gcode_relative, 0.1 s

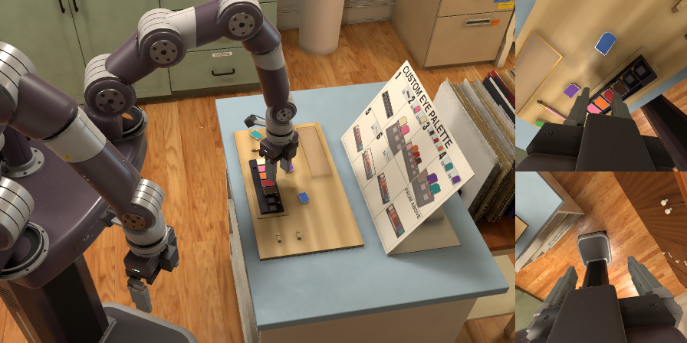R 325 -131 246, 0 0 -100, 0 -100 0, 94. L 381 384 61, 0 0 -100, -41 -91 0, 42. Base. Camera 702 -605 1153, -25 64 -73, 93 36 0

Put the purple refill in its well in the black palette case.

T2 G91 G1 X1.6 Y11.8 Z0.2 A-0.1 B0.0 C10.2 S41.9
